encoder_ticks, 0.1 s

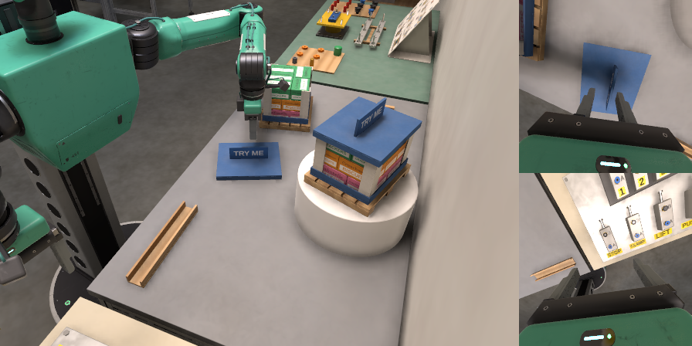R joints 121 68 -101 108 -74 103 -137, 504 -396 294, 0 0 -100, -4 -100 0, 103. L joints 78 74 -79 133 87 -92 -89, 412 326 111, 0 1 -100, 55 -84 -1, 40. Torso joints 590. Base. Camera 935 -477 778, -40 64 -66, 85 53 0
3424,2825,900,3278,1207,3223,490,103,2939,2889,1150,3559,3038,997,1041,40,590,0,0,2048

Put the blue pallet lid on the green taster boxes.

3424,2826,900,3279,1207,3223,490,103,2923,2861,1141,3573,3016,1005,1089,40,590,0,0,2048
